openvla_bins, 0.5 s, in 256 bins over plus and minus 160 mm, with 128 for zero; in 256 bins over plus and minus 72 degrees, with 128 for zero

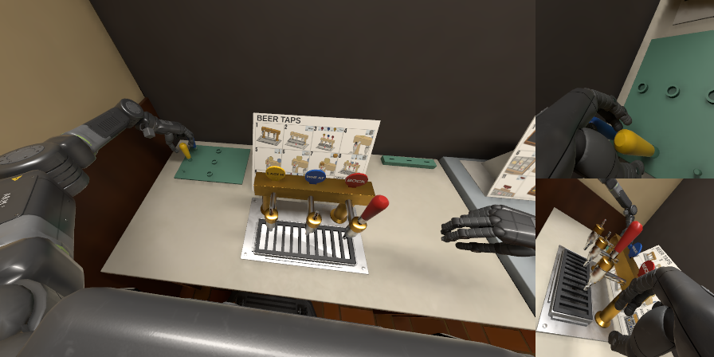R 414 136 392, -36 41 84, -82 -57 -7, 26, tips 15 26 124, 24 67 126, 7 68 126, -10 40 66, -21 39 60. L -359 -136 760, 0 60 80, -75 53 -40, 46, tips 15 -17 125, 24 -78 125, 6 -77 125, -10 -41 66, -21 -40 60. Base. Head 7 52. Camera 619, 0 -60 -80

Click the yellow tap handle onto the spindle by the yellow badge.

128 128 128 128 128 128 70 128 128 128 128 128 128 128 128 128 128 128 128 128 128 128 128 128 128 128 128 128 94 128 124 128 128 132 128 128 132 128 128 128 128 128 128 128 128 128 128 128 128
